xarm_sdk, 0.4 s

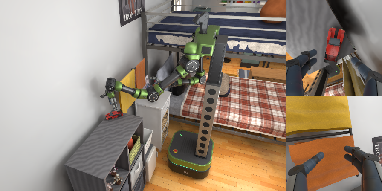R 474 47 1040, 92 25 31, -30 -8 95, 50, tips 0 -34 146, 12 33 147, -12 33 147. L 619 539 1045, -10 4 -99, 78 -62 -10, 87, tips 0 53 146, 12 -51 147, -12 -52 147. Camera -140 1653 1985, 33 -77 -54, -93 -38 -3
right.set_servo_cartesian([474.3, 46.8, 1040.1, 72.2, 0.1, 105.2])
right.set_gripper_position(337)
right.move_thumb(0.0, -34.2, 145.5)
right.move_index(11.5, 33.0, 146.8)
right.move_middle(-11.5, 33.0, 146.8)
left.set_servo_cartesian([618.7, 538.9, 1045.5, -174.1, 1.6, 51.5])
left.set_gripper_position(587)
left.move_thumb(0.0, 52.8, 146.0)
left.move_index(11.5, -51.3, 146.9)
left.move_middle(-11.5, -51.6, 147.0)

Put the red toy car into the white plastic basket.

right.set_gripper_position(338)
right.move_thumb(0.0, -34.4, 145.5)
right.move_index(11.5, 32.6, 147.0)
right.move_middle(-11.5, 32.6, 147.0)
left.set_servo_cartesian([618.1, 544.1, 1045.9, -170.0, 0.1, 45.1])
left.set_gripper_position(590)
left.move_thumb(0.0, 53.0, 145.9)
left.move_index(11.5, -51.7, 146.9)
left.move_middle(-11.5, -51.9, 147.0)
